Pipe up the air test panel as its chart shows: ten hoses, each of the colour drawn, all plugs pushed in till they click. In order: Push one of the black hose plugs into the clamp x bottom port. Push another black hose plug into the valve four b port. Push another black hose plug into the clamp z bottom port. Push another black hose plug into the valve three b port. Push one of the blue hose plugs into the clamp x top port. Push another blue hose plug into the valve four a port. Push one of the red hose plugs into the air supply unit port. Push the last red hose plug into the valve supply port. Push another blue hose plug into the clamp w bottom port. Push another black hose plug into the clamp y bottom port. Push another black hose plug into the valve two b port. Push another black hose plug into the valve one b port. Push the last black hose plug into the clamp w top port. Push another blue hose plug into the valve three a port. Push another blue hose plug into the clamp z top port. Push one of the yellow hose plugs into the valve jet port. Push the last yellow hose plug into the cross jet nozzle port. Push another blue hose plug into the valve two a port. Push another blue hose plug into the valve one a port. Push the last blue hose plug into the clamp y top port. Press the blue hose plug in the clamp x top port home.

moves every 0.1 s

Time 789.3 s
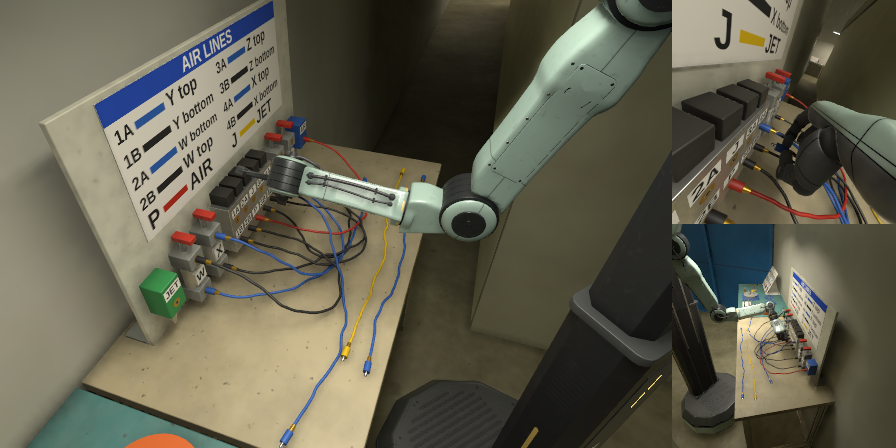C541 R471663468475593527530481593000t521551629i529575631m508554575r486552567e565621405

hold
Rt505519487i497482490
Rt505515491i497486493m500500498r500501499
Rt505511494i498489495
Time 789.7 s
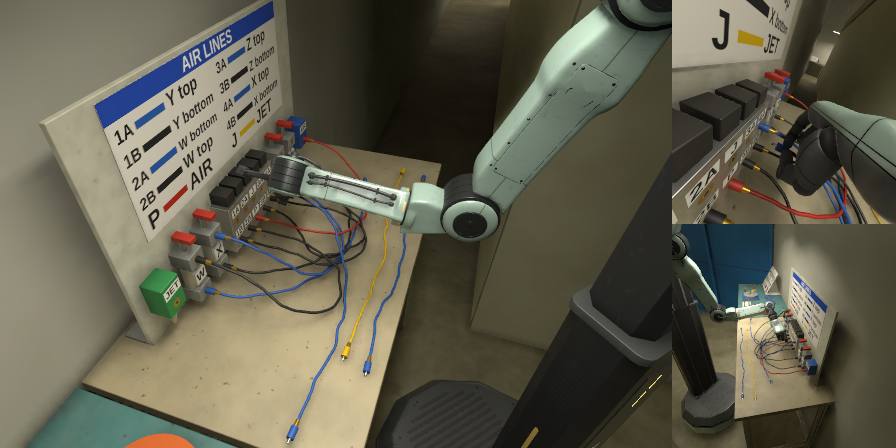C541 R472663468474593527530481593000t521551629i525575631m508554574r486552566e565621405

Rm500500499
Ri501489495m500500501r500500501
hold
hold
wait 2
